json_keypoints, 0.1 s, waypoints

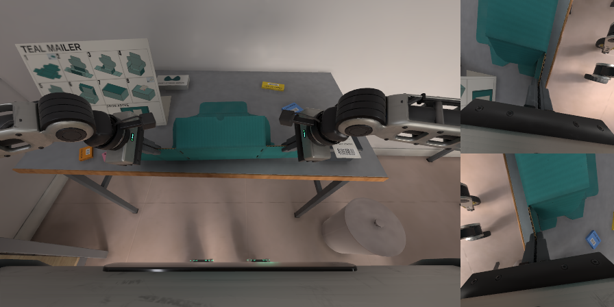R 386 -157 141, 34 25 -91, 94 1 35, 2. L 378 206 140, 35 -23 -91, -93 -1 -36, 2. Base. Head 0 56. Camera 111 0 519, 56 0 -83, 0 -100 0
{"right": {"points": [345.4, -187.0, 249.8, 375.6, -157.6, 136.9, 396.3, -157.3, 144.6]}, "left": {"points": [336.5, 233.9, 249.2, 367.9, 205.6, 136.3, 388.5, 205.8, 144.2]}, "base": [0.0, 0.0, 0.000], "head": [-0.002, 0.978]}

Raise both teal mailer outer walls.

{"right": {"points": [327.4, -184.5, 236.7, 371.8, -155.1, 128.7, 390.0, -154.8, 138.3]}, "left": {"points": [319.1, 238.8, 236.7, 364.9, 210.5, 128.9, 382.6, 210.7, 138.3]}, "base": [-0.4, 0.0, 0.000]}
